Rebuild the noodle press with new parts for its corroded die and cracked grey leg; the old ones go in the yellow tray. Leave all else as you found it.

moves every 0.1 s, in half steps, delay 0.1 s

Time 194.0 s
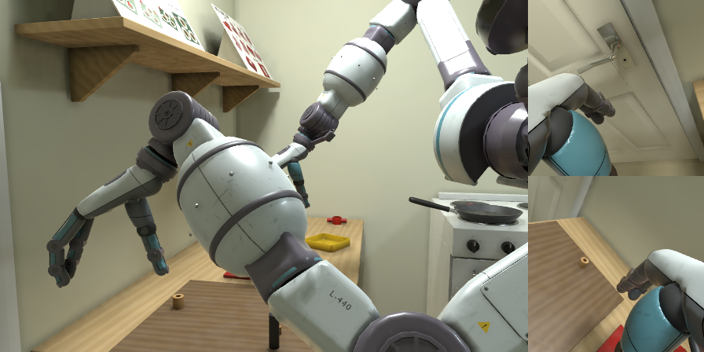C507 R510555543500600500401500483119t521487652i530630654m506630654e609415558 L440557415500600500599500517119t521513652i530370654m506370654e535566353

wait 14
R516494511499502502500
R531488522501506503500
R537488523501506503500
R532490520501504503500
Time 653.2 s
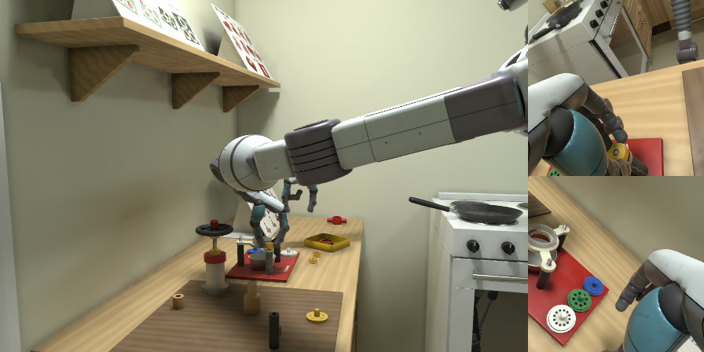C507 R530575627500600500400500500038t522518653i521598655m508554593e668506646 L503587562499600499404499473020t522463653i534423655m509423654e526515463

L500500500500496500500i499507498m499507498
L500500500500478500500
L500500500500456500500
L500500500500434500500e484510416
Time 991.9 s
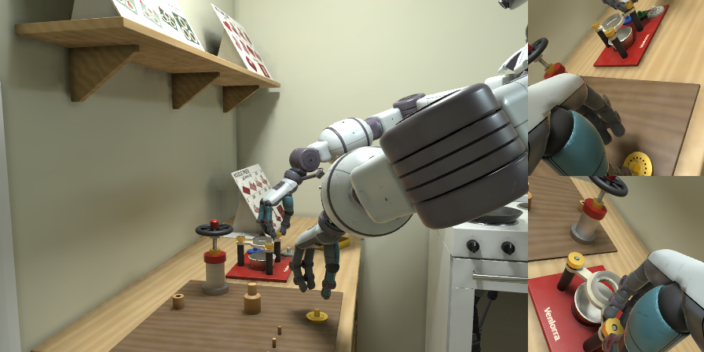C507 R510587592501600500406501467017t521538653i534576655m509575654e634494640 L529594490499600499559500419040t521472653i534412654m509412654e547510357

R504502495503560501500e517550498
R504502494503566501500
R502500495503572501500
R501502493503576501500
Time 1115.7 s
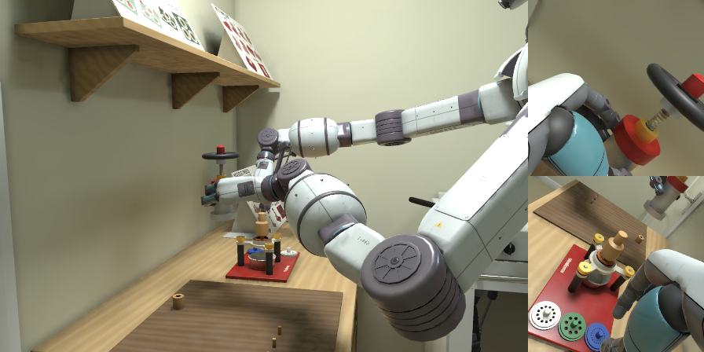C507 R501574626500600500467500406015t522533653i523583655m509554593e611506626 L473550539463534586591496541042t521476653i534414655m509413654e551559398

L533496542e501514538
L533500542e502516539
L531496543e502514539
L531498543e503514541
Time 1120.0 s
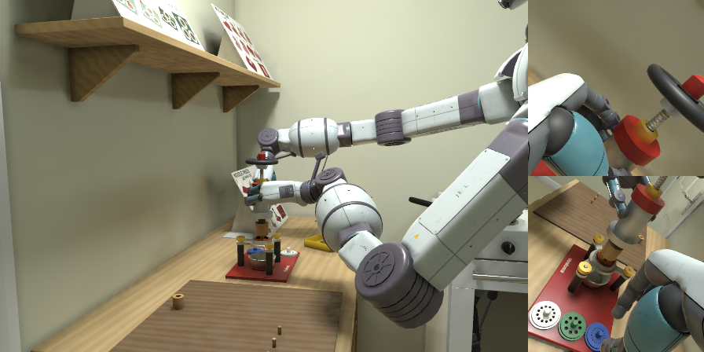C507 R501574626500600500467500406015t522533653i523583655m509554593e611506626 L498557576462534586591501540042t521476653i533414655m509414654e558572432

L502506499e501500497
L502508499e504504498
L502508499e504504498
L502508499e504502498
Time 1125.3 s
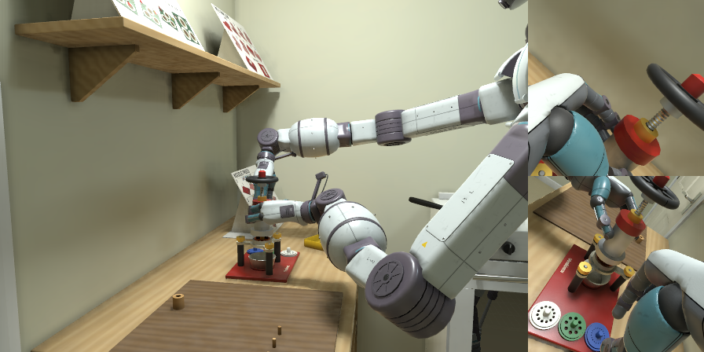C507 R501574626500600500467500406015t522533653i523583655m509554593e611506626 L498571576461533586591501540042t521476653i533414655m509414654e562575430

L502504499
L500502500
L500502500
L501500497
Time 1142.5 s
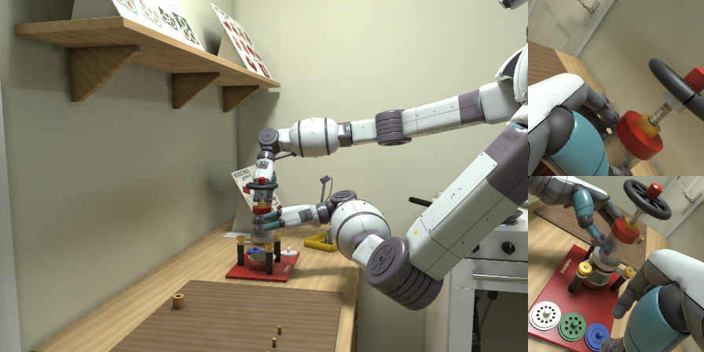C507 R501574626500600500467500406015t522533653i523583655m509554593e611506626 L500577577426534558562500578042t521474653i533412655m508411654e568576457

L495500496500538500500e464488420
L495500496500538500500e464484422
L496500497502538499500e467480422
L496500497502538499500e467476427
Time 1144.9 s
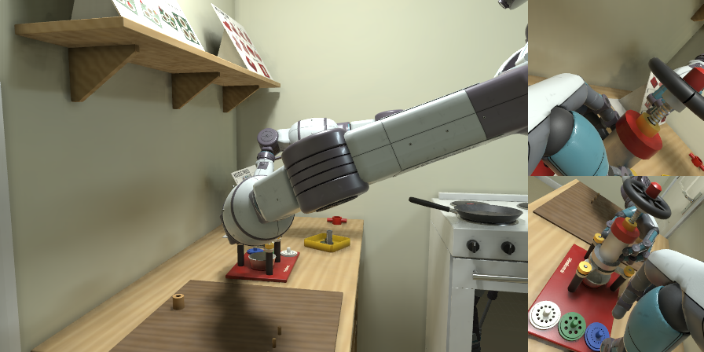C507 R501574626500600500467500406015t522533653i523583655m509554593e611506626 L496577577566534567571501430042t522473653i533411655m508411654e523519429

L503500505498528501500
L505500504498522501500
L505502504498514501500
hold
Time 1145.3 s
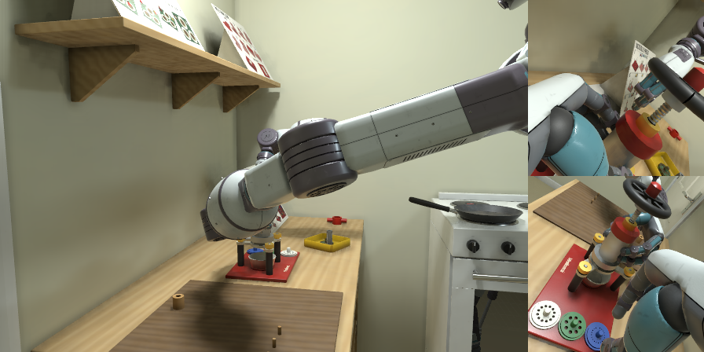C507 R501574627500600500467500406015t522533653i523583655m509554593e611506626 L496577578577534554557500418042t521473653i533411655m508411654e523517439

hold
L507500501500502500500
hold
hold
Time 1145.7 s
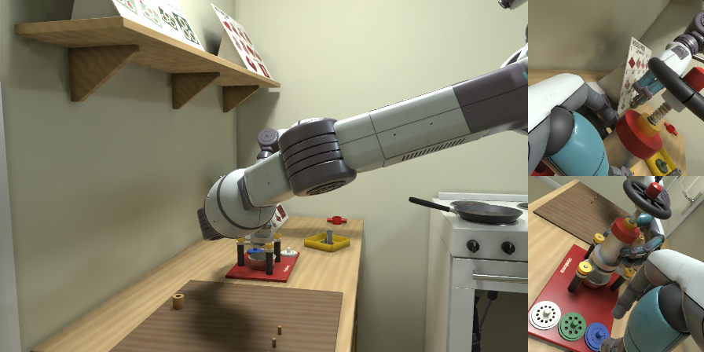C507 R501574626500600500467500406015t522533653i523583655m509554593e611506626 L496577578578534553556500417042t521473653i534411655m508410654e523517439

hold
L502498499
hold
hold
hold
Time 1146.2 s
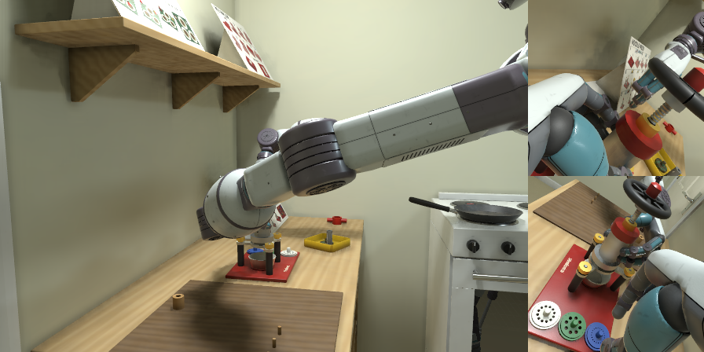C507 R501574627500600500467500406015t522533653i523583655m509554593e611506626 L496577578578534552556500417042t521473653i533411655m508410654e523517440

Lt502476495i498516497m500514496
Lt501490499i499507499m500506499
Lt500501500i501500500m500501500
Li501500500m500500499
Li500500499m500500499
Lt500501500i499500500m500500499
Lt500503500i499499500m500499500
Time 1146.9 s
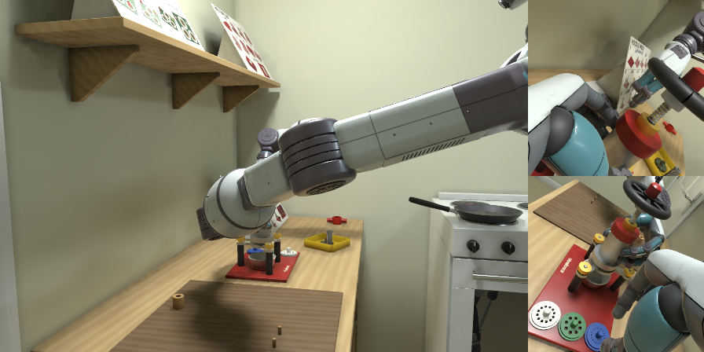C507 R501574626500600500467500406015t522533653i523583655m509554593e611506626 L496577577578534552555500417047t521475653i534407655m508407654e523517440

Lt500506500i500496500m500496500
Lt500509500i500492499m500491500
Lt500508500i500491499m500490500
Li500495500m500496500
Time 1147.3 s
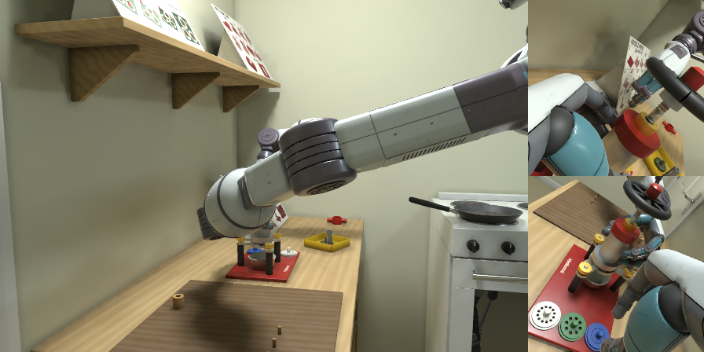C507 R501574626500600500467500406015t522533653i523583655m509554593e611506626 L497577577578534552555500417063t521483653i533400654m508399654e523517440

hold
Li500501500
L502500499500492500500t500501500i500501500
L506502499500484500500
L507504496500476500500i500499500m501499500
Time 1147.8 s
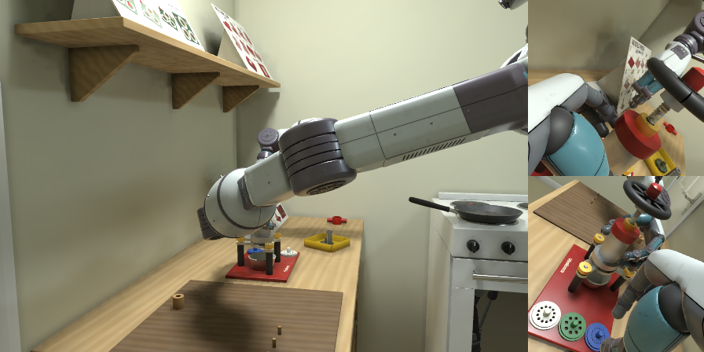C507 R501574626500600500467500406015t522533653i523583655m509554593e611506626 L497577578577534554557500418066t521485653i533399654m508398654e523517438

L507500496500468500500
L505500493500462500500
L508500494500462500500
L506500495500462500500
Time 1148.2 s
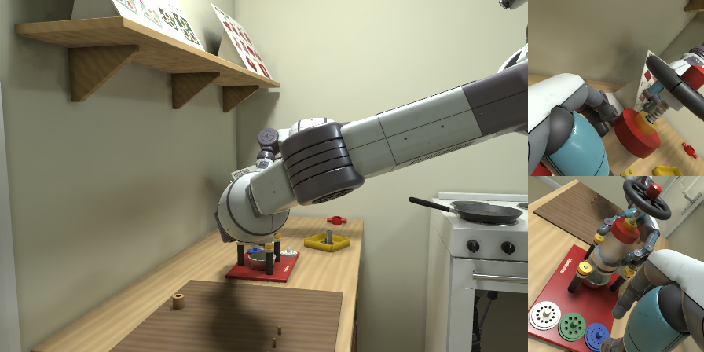C507 R501574626500600500467500406015t522533653i523583655m509554593e611506626 L497577578564534569574500432067t521486653i533398654m509398654e523519426

L507500496500464500500
L507502496500464500500
L508502498502462499500
L510502497502462499500
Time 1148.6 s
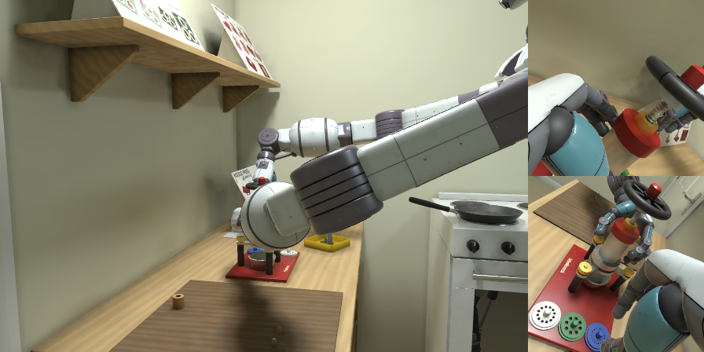C507 R501574626500600500467500406015t522533653i523583655m509554593e611506626 L498577577540535585590500457068t521486653i533398654m509398654e531534413

L510502497501462502500
L507500501501462502500e555590499
L507502501502462499500
L507502501502462499500
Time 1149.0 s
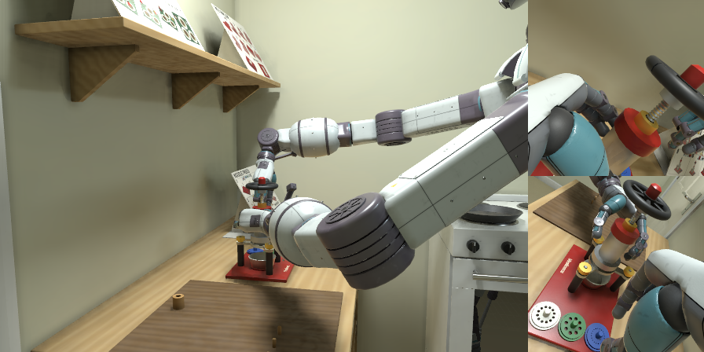C507 R501574626500600500467500406015t522533653i523583655m509554593e611506626 L498578577519535592598500480068t521486653i533398654m509398654e539548411

L508502503503462501500
L509500504503462501500e552566536
L509500504501462502500e547556543
L509500504501462502500e545552549
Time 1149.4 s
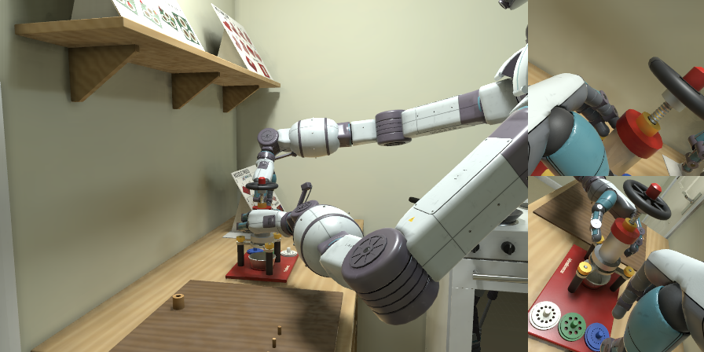C507 R501574626500600500467500406015t522533653i523583655m509554593e611506626 L499578577493535594600500507068t521486653i533398654m509397654e549562416

L510504506500462500500e544550556
L508502507500462500500e543544563
L508500507500462500500e544538568
L508500507501462502500e541534571
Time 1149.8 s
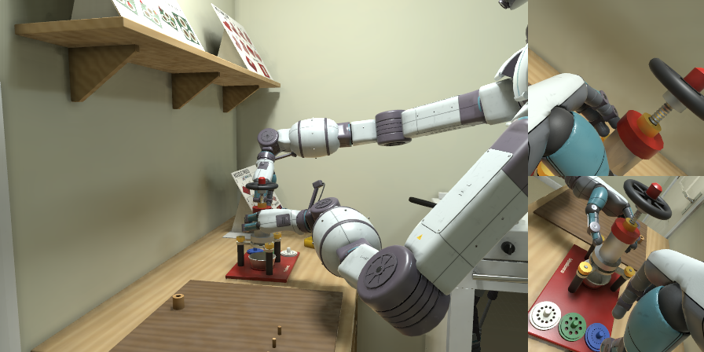C507 R501574626500600500467500406015t522533653i523583655m509554593e611506626 L499578576468535588594500534068t521486653i533398654m509397654e558572426

L509502509501462502500e539530577
L508502512500462500500e539524581
L508502512500462500500e538516584
L507502510501460502500e537512585
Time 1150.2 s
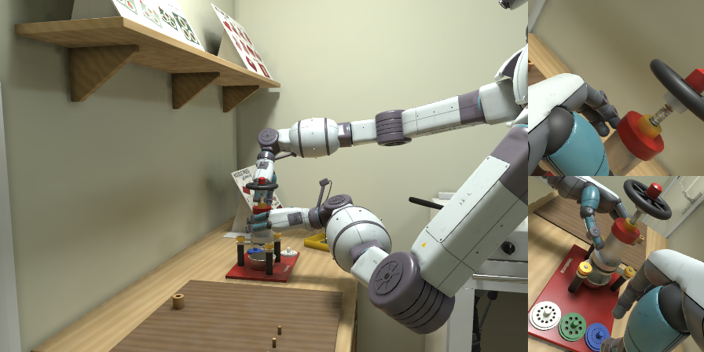C507 R501574626500600500467500406015t522533653i523583655m509554593e611506626 L500577577443535575580500560068t521486653i533398654m509397654e568579444

L507502510501460502500e533506586
L506500512500462500500
L505498513500462500500
L505500511498466501500e513484579
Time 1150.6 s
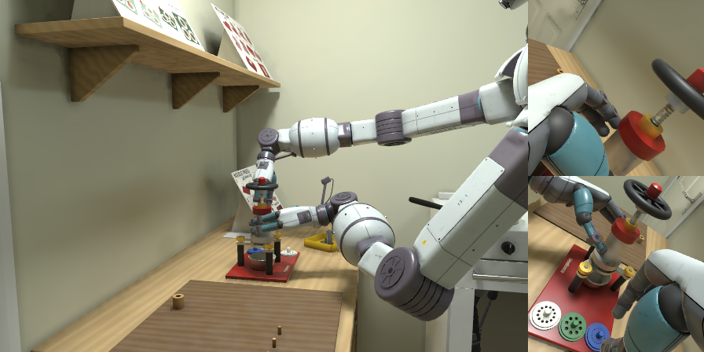C507 R501574626500600500467500406015t522533653i523583655m509554593e611506626 L500577577425534556560499580068t521486653i533398654m509397654e575579461

L507502510498470501500e493472564
L502500508500478500500e484470548
L501500506500484500500e489478535
Le494488519
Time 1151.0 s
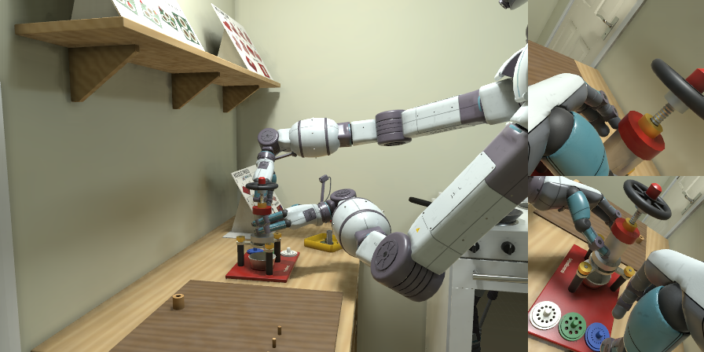C507 R501574626500600500467500406015t522533653i523583655m509554593e611506626 L500578578415534541543500590068t521486653i533398654m509397654e573574471

hold
hold
hold
Lt500498500i500501500m500501500
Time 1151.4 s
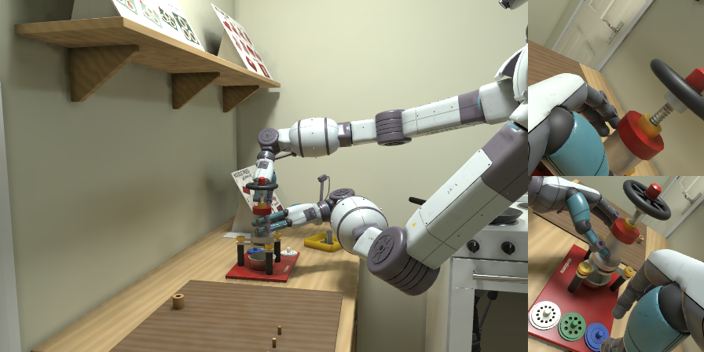C507 R501574626500600500467500406015t522533653i523583655m509554593e611506626 L500578578414534539541500591068t521486653i533398654m509397654e573574472

L499500503t500497500i500504500m500504500e494494501
Lt501493500i500503500m500503500e487490500
Lt500499500i500501500m500501500
L499502498t500499500i500501500m500501500
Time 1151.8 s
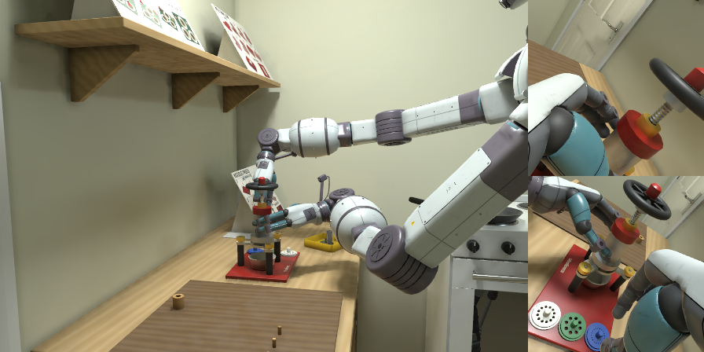C507 R501574626500600500467500406015t522533653i523583655m509554593e611506626 L500578578414534539541500591060t521481653i533401654m509400654e571572472

hold
Lt500496500i500504500m500505500
Li500505500
Lt500496500i500505500m500505500
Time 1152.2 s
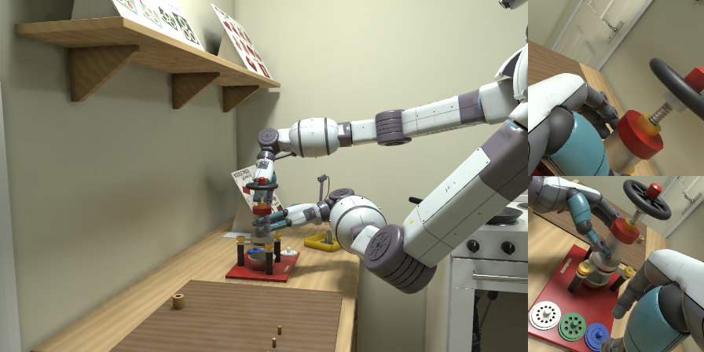C507 R501574626500600500467500406015t522533653i523583655m509554593e611506626 L500578578414534539541500591058t521481653i533402654m509402654e571572472

Lt500497500i500505500m500505500
Lt500497500i500505500m500505500
Lt500497500i500505500m500505500
Lt500497500i500505500m499500500
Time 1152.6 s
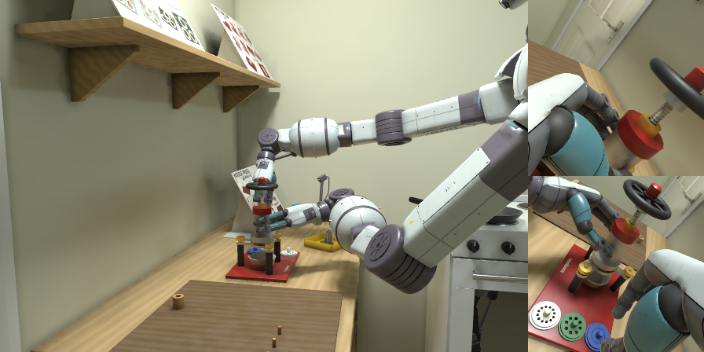C507 R501574626500600500467500406015t522533653i523583655m509554593e611506626 L500578578414534539541500591046t522476653i533410655m509409655e571573472

Li500501500m500502500
Lt501486498i500506499m500507498
Lt502475494i499511497m500513496
Lt502471492i499514496m499514495
Lt502470492i498516496m499516495
L500500500500506500500
L499500498500514500500e498512470
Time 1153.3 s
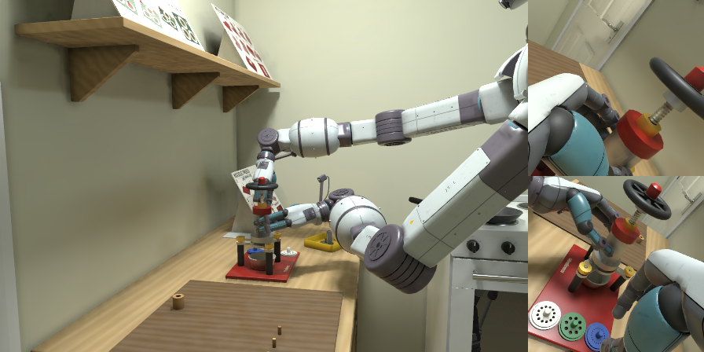C507 R501574626500600500467500406015t522533653i523583655m509554593e611506626 L500578578414534539541500591042t522473653i534411654m509410654e571572472

L497500495500526500500e503524449
L495500494500534500500e497524432
L495500494500536500500e482514421
L495500494500538500500e472504420
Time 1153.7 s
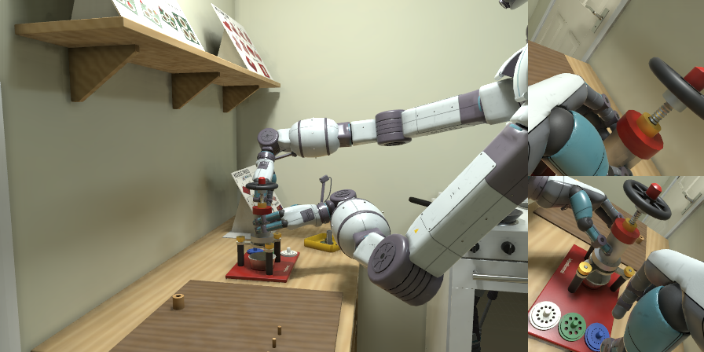C507 R501574626500600500467500406015t522533653i523583655m509554593e611506626 L500578578422535552556500583042t521473653i533411654m509410654e571576462

L495500496500538500500e469496417
L495500496501538502500e468490420
L494500496501538502500e467486422
L494500496502538499500e466482425
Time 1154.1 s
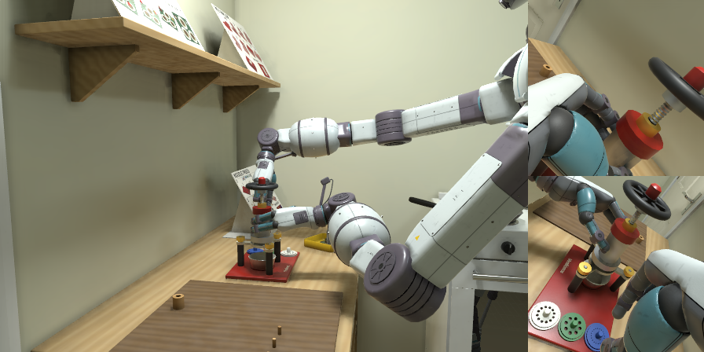C507 R501574626500600500467500406015t522533653i523583655m509554593e611506626 L499578577439534571576500565042t521473653i533411654m509411654e564576446

L494500496502538499500e464476426
L493500499500538500500
L493500499500538500500
L493500499500540500500
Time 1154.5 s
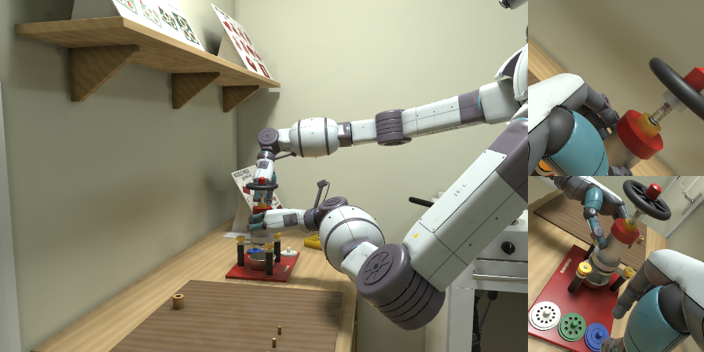C507 R501574626500600500467500406015t522533653i523583655m509554593e611506626 L499578577463534586592500539042t521473653i533411654m509410654e556570427

L494500501500540500500e460458444
L494500501500538500500e458452449
L494500501500538500500e460450457
L495500503500538500500e461448464
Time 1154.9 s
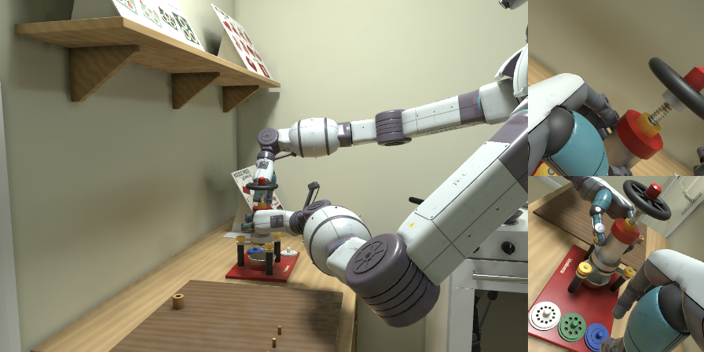C507 R501574626500600500467500406015t522533653i523583655m509554593e611506626 L498578577485534593599500516042t521473653i533411654m509410654e550563419

L495500503500538500500e459444472
L495500503500538500500
L496500505500538500500
L498500505499538498500
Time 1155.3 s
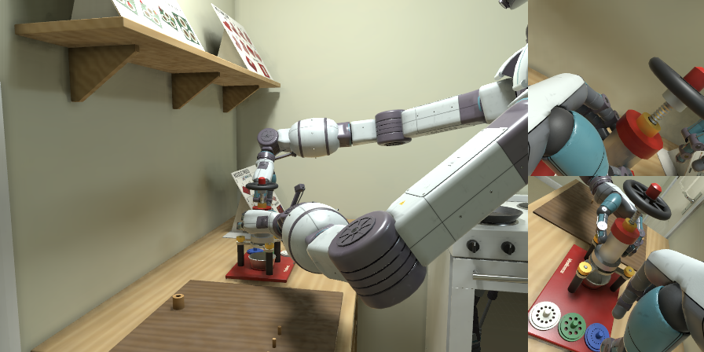C507 R501574626500600500467500406015t522533653i523583655m509554593e611506626 L498578577514534593599500485042t521473653i533411654m509410654e539549411

L498500505497538499500
L497500508498538501500
L497502508500538500500
L497502508500538500500
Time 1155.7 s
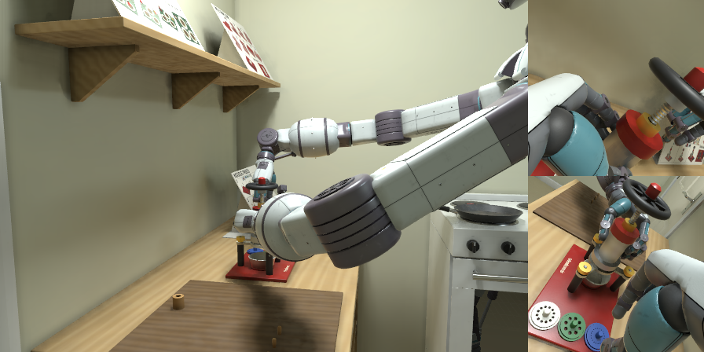C507 R501574626500600500467500406015t522533653i523583655m509554593e611506626 L497578577538534586591500459042t521473653i533411654m509410654e530532414

L497500508498538501500
L500500509498538501500
L500500509498538501500e480454562
L501500511498538501500e487468567
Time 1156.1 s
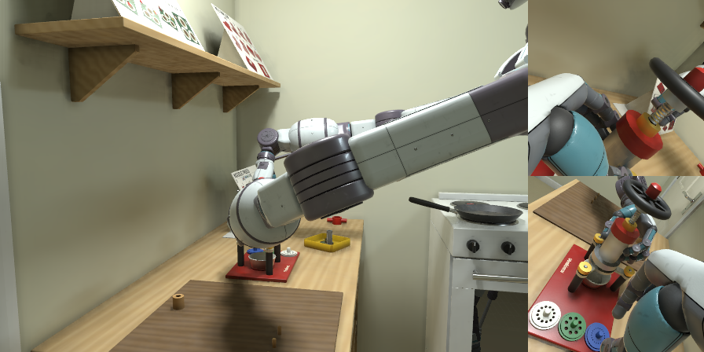C507 R501574626500600500467500406015t522533653i523583655m509554593e611506626 L497578577558533575579500439042t521473653i533411654m509410654e524521422

L500500509498534501500
L502500508498530501500
L504500507498522501500
L505500504498516501500
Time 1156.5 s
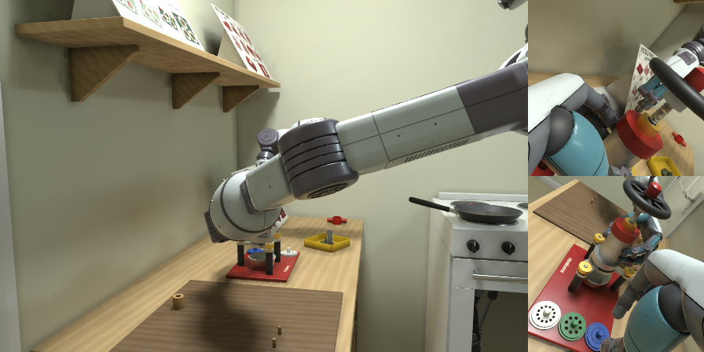C507 R501574626500600500467500406015t522533653i523583655m509554593e611506627 L496578578574533558562500421042t521473653i533411654m509410654e522517435

hold
hold
hold
hold
hold
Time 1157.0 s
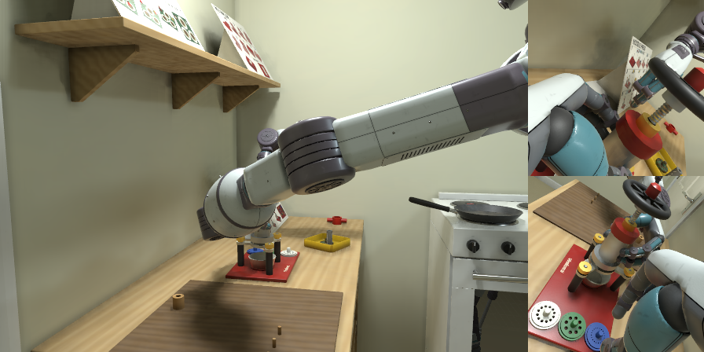C507 R501574626500600500467500406015t522533653i523583655m509554593e611506626 L496578578578534553556500417042t521473653i533411654m509410654e523516440

L502498499
hold
hold
Lt504471493
L502498499
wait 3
Lt504477494i499513497m499514496
Lt501491499i500505500m500505499
Lt500501500i500499500m501500500
Lm500499500
Lt500501500
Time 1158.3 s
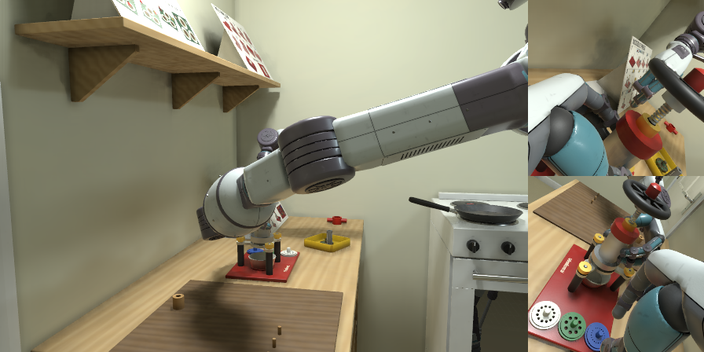C507 R501574626500600500467500406015t522533653i523583655m509554593e611506626 L496578577578534552556500417044t520474653i533409655m509409655e522516440

Li500500499m500500499
Lt500503500i500499500m500499500
Lt500507500i500494500m500495500
Lt501509500i500489500m500490500
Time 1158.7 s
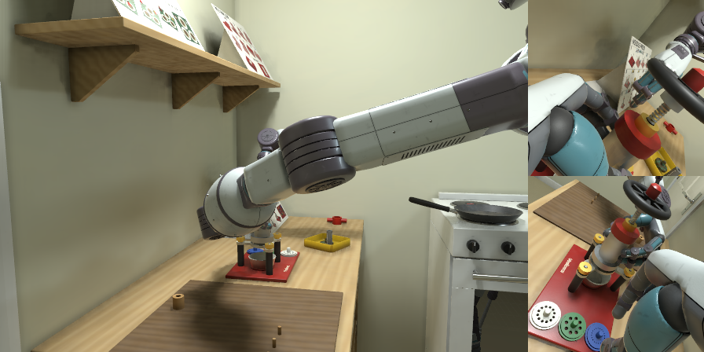C507 R501574626500600500467500406015t522533653i523583655m509554593e611506626 L496577577578534552556500417051t520477653i533406654m509405655e522516440

Lt501508500i500491500
Li500497500m500497500
hold
hold
L502502499500494500500t500501500
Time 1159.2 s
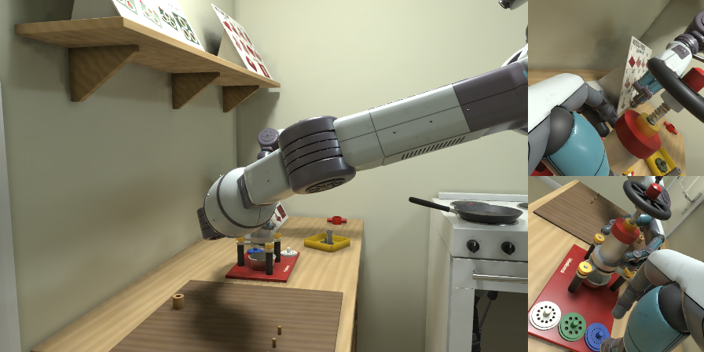C507 R501574626500600500467500406015t522533653i523583655m509554593e611506626 L496577577578534553556500417066t521485653i533398654m509398655e522516440

L506504499500484500500i501500500m500499500
L505502497500474500500t500501500
L507498496500466500500
L506498495501462502500
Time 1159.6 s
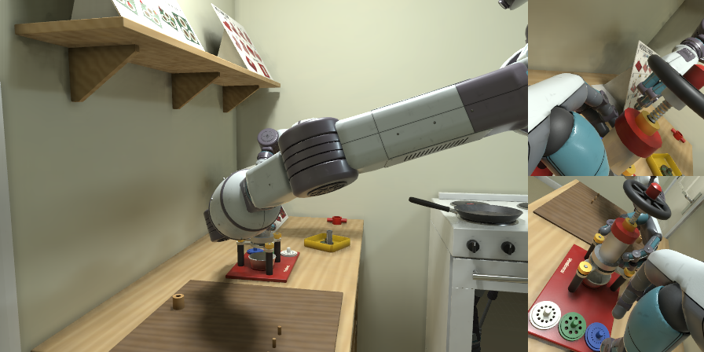C507 R501574626500600500467500406015t522533653i523583655m509554593e611506626 L497578578572534560564499423067t521486653i534398654m509398655e522517433

L508500494501462502500
L506502495502464499500
L507500496502464499500
L508502498500462500500
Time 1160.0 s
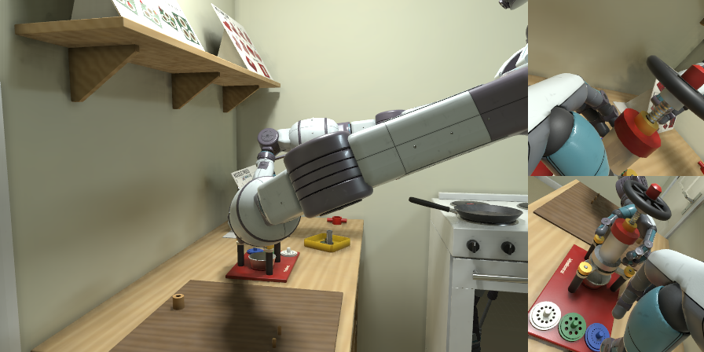C507 R501574626500600500467500406015t522533653i523583655m509554593e611506626 L497578577553534577583500443068t521486653i534398654m509398655e525523419

L508500498500462500500
L508500498502462499500
L508500498502462499500
L508502498500462500500e560592499
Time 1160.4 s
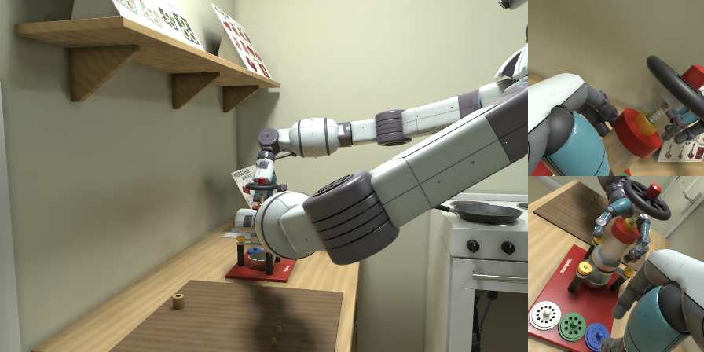C507 R501574626500600500467500406015t522533653i523583655m509554593e611506626 L498578577527535590596499471068t521486653i534398654m509398655e537545411

L506500499501462502500e556584509
L508500503503462501500
L509502504503462501500
L509500504503462501500
